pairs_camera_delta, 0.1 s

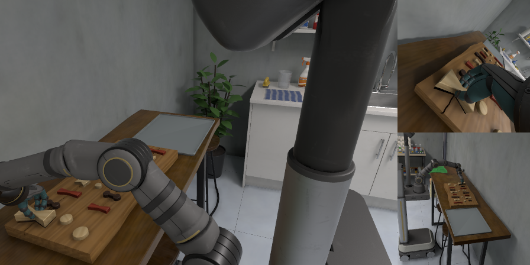R -455 222 732, -9 89 45, 20 -43 88, 11, tips 12 28 104, 19 51 105, 5 51 104. Base. Camera 580, 1 -90 -43

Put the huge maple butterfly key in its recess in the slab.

position x=+2 y=+4 z=+2 rotation rx=-0.3 ry=+0.6 rz=-1.3 grip=-11 thumb thumb_x=+0 thumb_y=+11 thumb_z=-3 index index_x=+0 index_y=-5 index_z=-2 middle middle_x=-1 middle_y=-6 middle_z=-2 | base forward=+0 left=+0 turn_left=+0.0
